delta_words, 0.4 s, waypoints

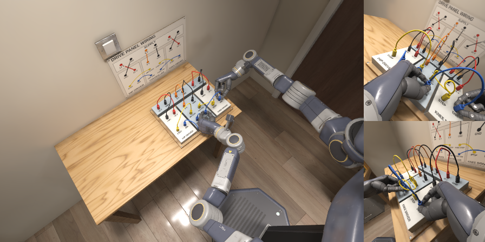R 165 900 594, -18 62 -76, -98 -4 20, 0, tips 18 38 123, 16 58 125, 7 45 63, -10 43 56, -22 42 51. L 87 893 497, 4 47 88, 100 -3 -3, 0, tips 18 -37 124, 17 -57 126, 7 -45 63, -10 -43 56, -21 -41 50. Base. Camera 957, -3 89 45, 100 3 0

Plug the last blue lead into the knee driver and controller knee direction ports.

R right 1 down 9 near 1 tipright 1t503537479i509459475m500500500r500500500l500500500 L down 14 near 1 tipright 1t504459476i508544471m500500500r499500500l500501502 B500500500
